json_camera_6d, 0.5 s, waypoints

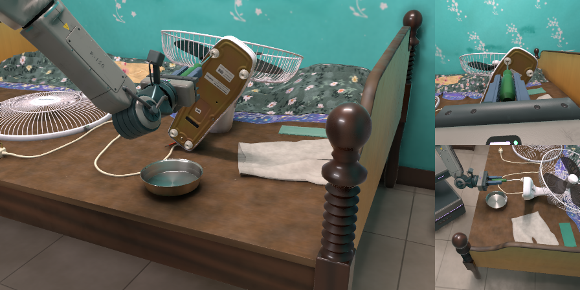R -58 -160 1019, 40 -49 78, 91 14 -38, 23. Camera 1007, -2 -92 -39
{"arm": {"position": [-0.058, -0.160, 1.019], "rotation": [-0.077, -0.862, -0.501, 0.913, 0.140, -0.382], "gripper": 0.023}}

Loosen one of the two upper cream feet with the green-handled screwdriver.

{"arm": {"position": [-0.055, -0.158, 1.018], "rotation": [-0.076, -0.866, -0.494, 0.916, 0.135, -0.378], "gripper": 0.000}}
